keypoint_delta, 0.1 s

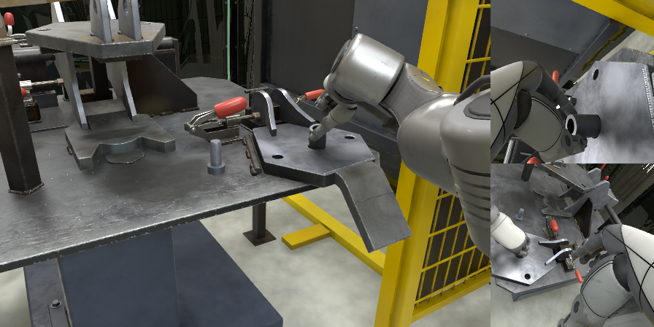R 346 14 819, 0 100 0, -96 0 27, 104, tips 9 -10 133, 25 112 135, 7 113 135, -11 113 131. L 141 279 760, -41 81 42, -47 21 -86, 15, tips 15 -28 134, 16 -69 135, 7 -48 68, -11 -46 60. Camera 341, 0 42 91, 100 0 0

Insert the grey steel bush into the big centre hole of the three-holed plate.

R500500500500500500500500500 L507501511495497495482508470t501482495i503517494m500500500r500500500
